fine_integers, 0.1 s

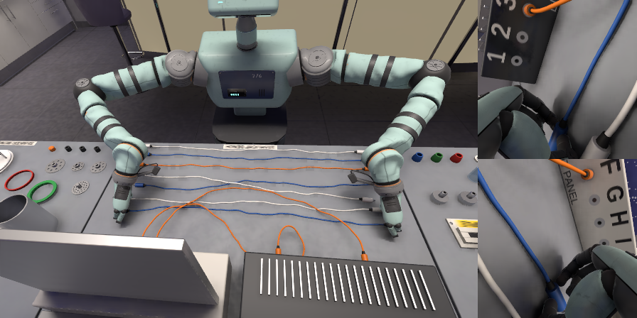R 543 -364 0, 3 -42 -91, 100 7 0, 10, tips 14 23 90, 15 55 91, 5 37 61. L 543 419 0, 1 42 -91, -100 2 0, 3, tips 16 -28 90, 15 -48 91, 5 -38 52. Base. Camera 857 60 634, -65 -10 -75, -8 99 -6
54347,-36400,3,19022,20430,-4257,1043,1441,2307,9002,1452,5542,9141,481,3677,6146,54273,41914,-24,-19620,19957,4311,284,1628,-2758,8960,1533,-4838,9097,524,-3766,5241,0,0,0

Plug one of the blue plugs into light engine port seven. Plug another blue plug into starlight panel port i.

54340,-36390,-149,19020,20436,-4270,1020,1453,2313,9009,1415,5482,9167,475,3675,6150,54285,41928,-63,-19619,19958,4320,0,1721,-3681,8560,1732,-3867,8556,524,-3768,5232,0,0,1
